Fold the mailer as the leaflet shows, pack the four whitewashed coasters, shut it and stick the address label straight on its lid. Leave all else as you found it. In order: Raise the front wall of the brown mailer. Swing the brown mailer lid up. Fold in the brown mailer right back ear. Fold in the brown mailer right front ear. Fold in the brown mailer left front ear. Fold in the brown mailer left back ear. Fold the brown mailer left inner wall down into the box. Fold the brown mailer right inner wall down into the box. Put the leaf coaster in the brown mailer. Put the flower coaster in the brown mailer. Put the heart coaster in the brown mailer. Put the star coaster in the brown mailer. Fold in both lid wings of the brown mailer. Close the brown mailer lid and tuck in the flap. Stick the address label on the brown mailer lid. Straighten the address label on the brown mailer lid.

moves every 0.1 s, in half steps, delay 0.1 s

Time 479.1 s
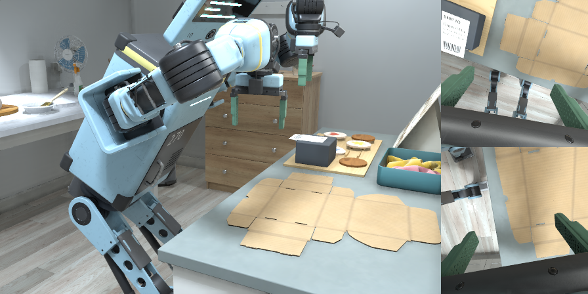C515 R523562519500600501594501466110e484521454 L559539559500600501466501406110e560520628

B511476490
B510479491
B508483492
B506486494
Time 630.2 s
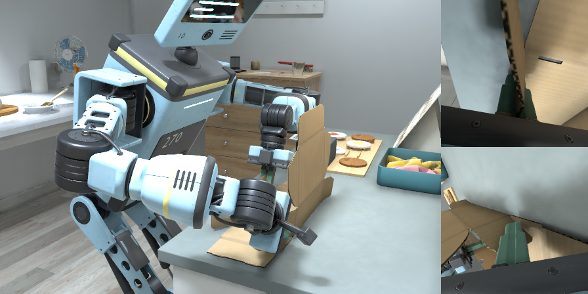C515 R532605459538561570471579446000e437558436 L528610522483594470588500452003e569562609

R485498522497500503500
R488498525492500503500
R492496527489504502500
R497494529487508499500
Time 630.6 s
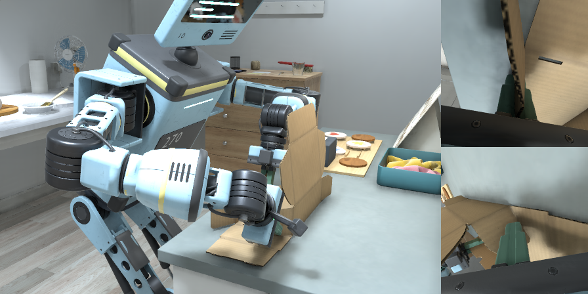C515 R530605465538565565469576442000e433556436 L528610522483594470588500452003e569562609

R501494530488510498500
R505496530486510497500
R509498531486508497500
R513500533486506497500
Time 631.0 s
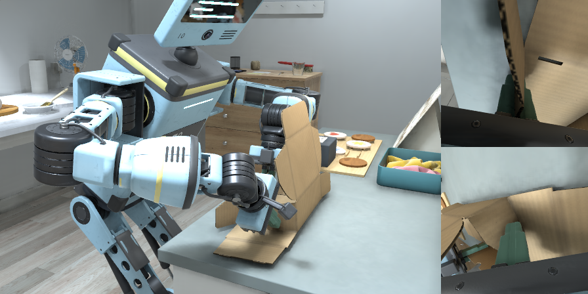C515 R530603470545569556466572439000e429555436 L529610522484593467590500455003e570563610

R516500525486506497500 L496508500
R517500517488508498500
R516502515491508495500e506490500 L498508499
R516500515494506493500
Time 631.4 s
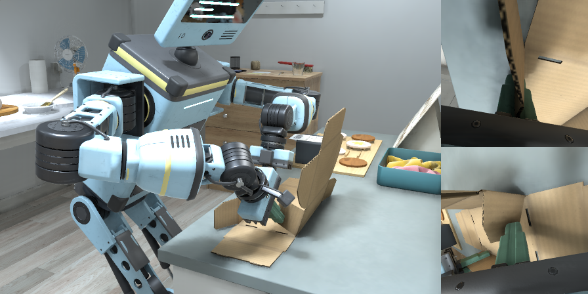C515 R533603475550572548465567435000e430553436 L529610522484594469588500453003e569562609

R516500513
R518502509
R519500505
R517500505
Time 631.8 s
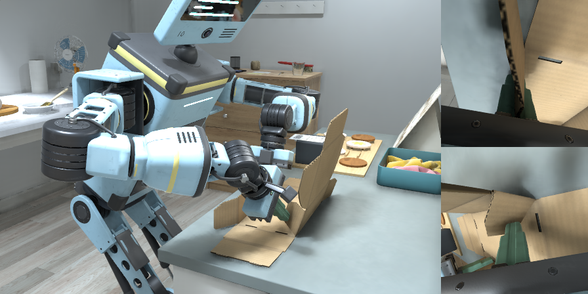C515 R537603477552572546465567435000e434553436 L529610522484594469588500453003e569562609

R511502504
hold
hold
hold
hold
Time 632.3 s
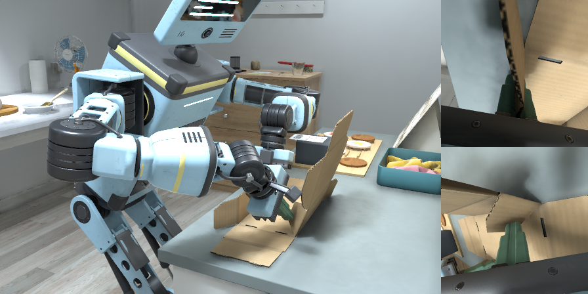C515 R538603478552572546465567435000e435553436 L529610522484594469588500453003e569562609

hold
hold
R501500498
hold
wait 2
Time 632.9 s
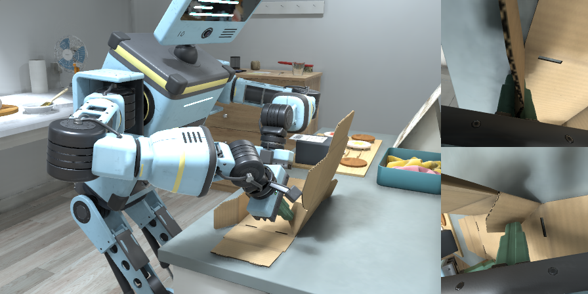C515 R538603477552572546465567435000e435553436 L529610522484594469588500453003e569562609

R489502496
R478502489
R472500483501498503500
R472500478504494506500
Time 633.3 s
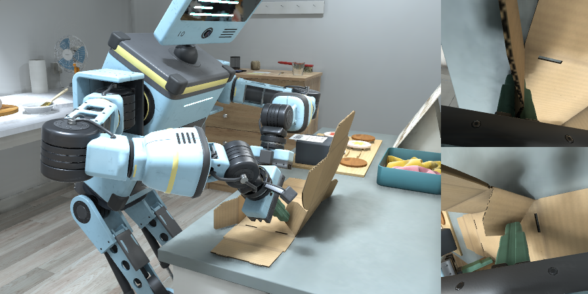C515 R534603475551572547465567435000e431553436 L529610522484594469588500453003e569562609

R476504473510490508500
R481506471514488508500
R487506467517486507500
R486506464517486507500
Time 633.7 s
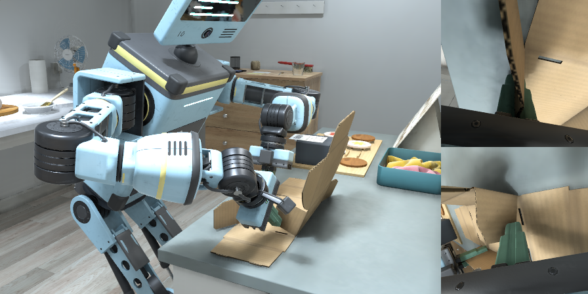C515 R530604469543570558467571439000e430555436 L529610522484594469588500453003e569562609

R469500458504488512500
R448496456490490515500
R441494469487494512500
R442498484490498509500
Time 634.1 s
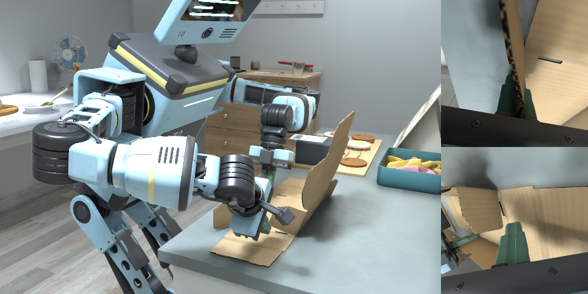C515 R520604461532574559465567434000e426554436 L529610522484594469588500453003e569562609

R443496491492500505500
R446496494492500505500
R447498503494500504500
R449500515495500502500
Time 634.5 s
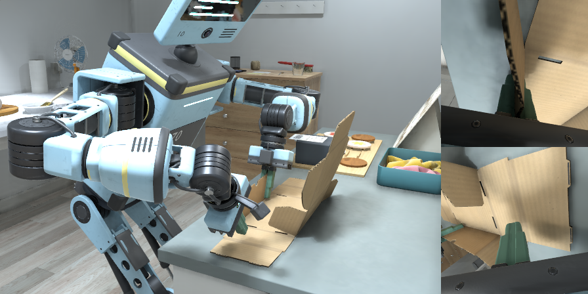C515 R508603460530579554463562431000e415552438 L529610522484594469588500453003e569562609

R452502520497500503500
R452504520497500503500
R452502518497500503500
R453502520497500503500
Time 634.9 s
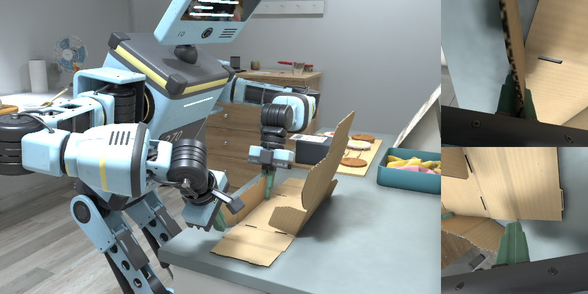C515 R497603464529581551461559429000e405551441 L529610522484594469588500453003e569562609

R460504525
R468506533e469506514
R473508537e472506513
R478506539e479504511
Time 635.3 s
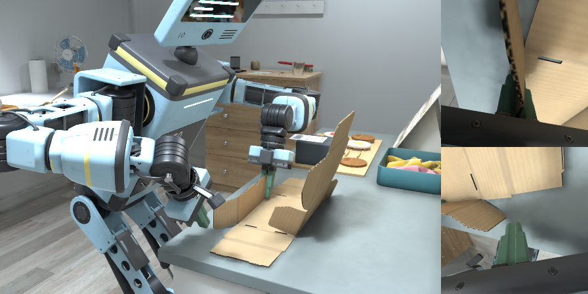C515 R490605471528582551461558428000e397552444 L529610522484594469588500453003e570563609

R498504549
R518506554 L498506499
R519502535
R506500511
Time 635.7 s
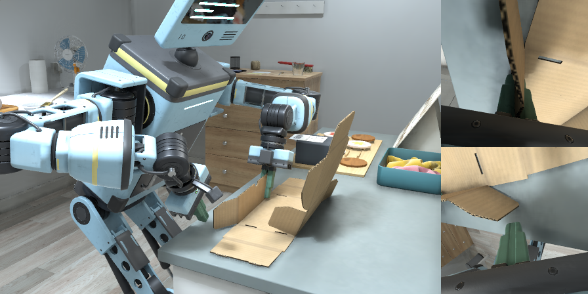C515 R491605481528582551461558428000e399552443 L529610522484594469588500453003e570563609

R500500500 L498508499
hold
R503502499
R513502499500498500500
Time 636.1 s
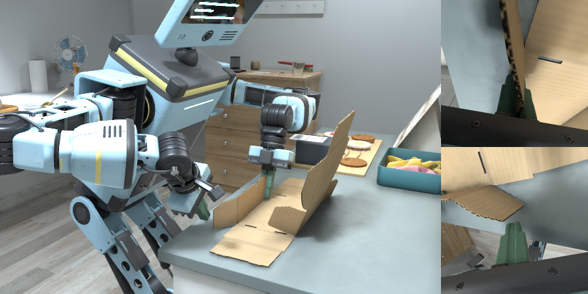C515 R491605481528582551461558428000e400552443 L529610522484594469588500453003e570563609

R525504497
R533502493
R537500487
R529500481
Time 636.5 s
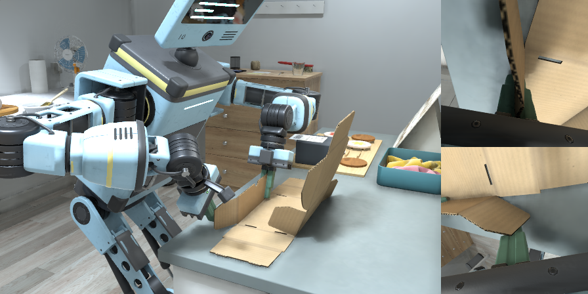C515 R498606480527582551461558428000e406553440 L529610522484594469588500453003e570563609

R521502478 L498508499
R519502478
R521500478
R524500482
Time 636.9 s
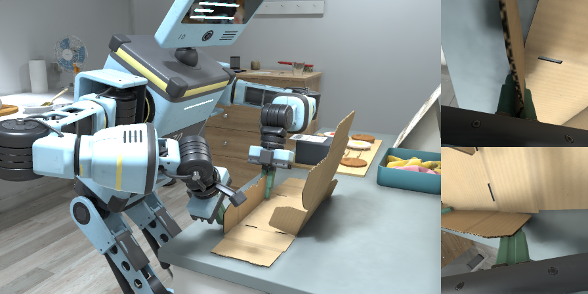C515 R502606475527582551462558428000e411554439 L529610522484594469588500453003e570563609

R525500486
R525500490
R526500493
R527500496
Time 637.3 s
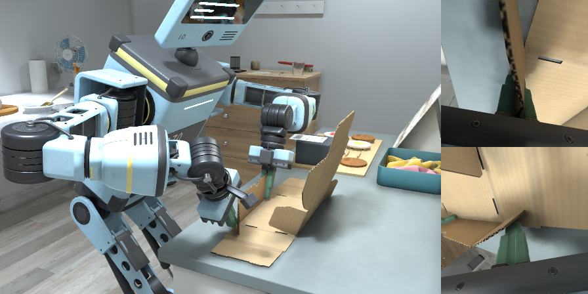C515 R508606473527582551462558428000e416555437 L529610522484594469588500453003e570563609

R530500499
R532500502
R532498506
R528498515
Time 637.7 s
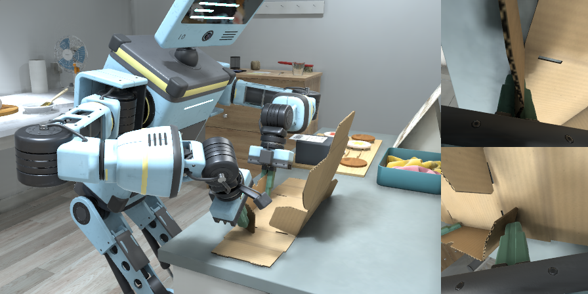C515 R514606474527582551461558428000e423556436 L529610522484594469589500454003e570563609

R527498519
R522500519
R518502520e522496498
R514504520
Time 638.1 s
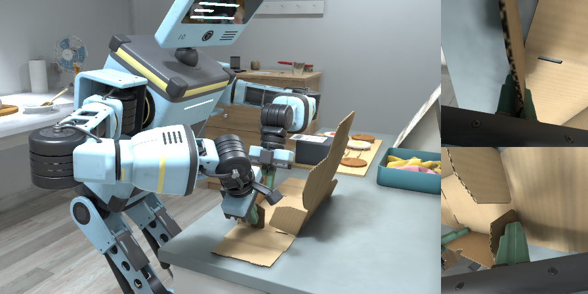C515 R519606478527582551461558428000e428556436 L529610522484594469589500453003e570563609

R509502521
R506500524
R504500523
R503500520
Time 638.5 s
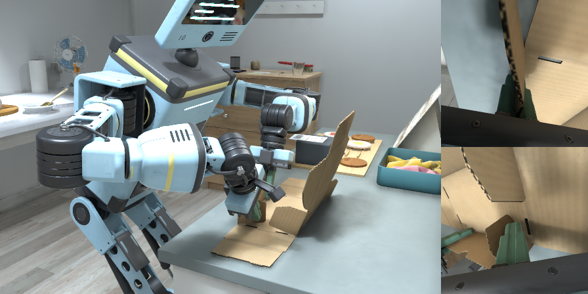C515 R521606483527582551462558428000e431556436 L529610522484594469588500453003e570563609

R500500522500500500500
R498500521
R496502516
R497502514
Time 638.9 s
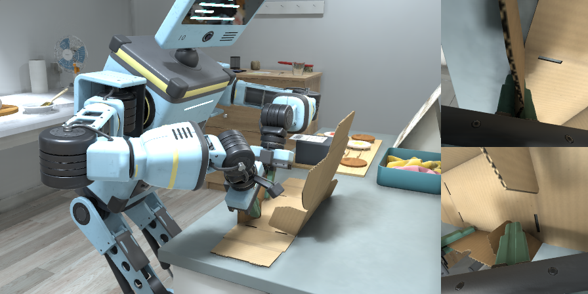C515 R520606487527582551462558428000e431556436 L529610522484594469588500453003e570563609

R498500512
hold
R499500502
hold
